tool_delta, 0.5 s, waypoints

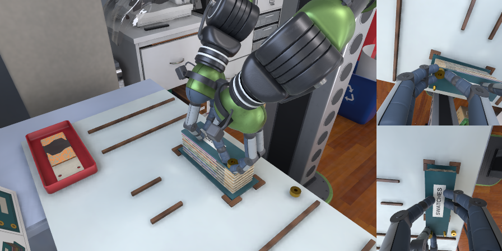R 27 352 450, 0 100 0, 69 0 72, 16, tips 0 -17 144, 12 16 146, -12 16 146. L 74 350 354, -1 100 -1, -74 0 67, 10, tips 0 18 144, 12 -9 146, -12 -9 146. Base. Camera 446, -2 60 80, 100 3 0

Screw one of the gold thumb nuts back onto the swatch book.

R501501503500500500502t500499500i500501501m500501501 L499500500499500592490t500493497i500505498m500506497 B500500500
